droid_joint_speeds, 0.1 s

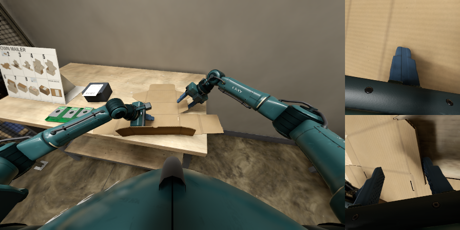R joints 68 27 -69 67 -83 65 33, 586 -63 51, 9 61 -79, -2 -79 -61, 61. L joints 46 45 -61 108 54 -55 138, 507 110 17, 45 -45 -77, -86 0 -51, 0. Torso joints 342. Base. Head 0 47. Camera 108 0 470, 68 0 -73, 0 -100 0

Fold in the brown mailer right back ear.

[-0.08, -0.20, 0.25, -0.50, 0.53, 0.35, -0.59, 0.45, 0.00, 0.00, 0.00, 0.00, 0.00, 0.00, 0.00, 0.95, 0.000, 0.000, 0.000, 0.00, 0.00, 0.00]
